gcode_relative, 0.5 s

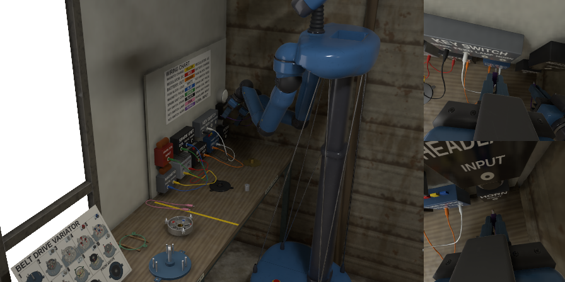R 534 -311 153, 49 0 -87, 0 -100 0, 10. L 539 -145 263, 54 1 -84, 1 -100 -1, 11. Base. Camera -502 2209 1256, 39 -82 -41, -90 -43 1

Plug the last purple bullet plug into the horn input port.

T1 G91 G1 X22.8 Y-5.0 Z-82.4 A0.1 B-0.3 C0.3 S0.0
T2 G91 G1 X19.8 Y-15.6 Z-42.1 A-0.3 B2.4 C-0.3 S0.0
